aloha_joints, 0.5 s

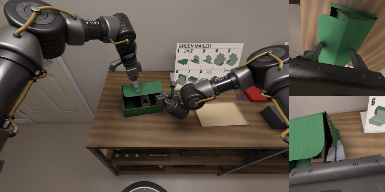R joints 91 21 -127 114 -20 -70 -42, 603 -95 112, 86 19 -48, 22 -97 2, 2. L joints 106 2 -119 66 -62 39 79, 592 41 183, -16 -20 -97, 97 16 -19, 75. Torso joints 794. Base. Head 0 49. Camera 128 0 627, 66 0 -75, 0 -100 0
[1.849, 0.040, -2.069, 1.149, -1.089, 0.680, 1.377, 0.69, 1.592, 0.362, -2.212, 1.989, -0.347, -1.219, -0.732, 0.02, 0.794, 0.000, 0.000, 0.000, 0.002, 0.849]

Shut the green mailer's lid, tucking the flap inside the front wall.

[1.826, -0.068, -2.216, 0.907, -1.121, 0.996, 1.222, 0.69, 1.600, 0.362, -2.225, 1.992, -0.323, -1.205, -0.738, 0.00, 0.794, 0.000, 0.000, 0.000, 0.003, 0.849]
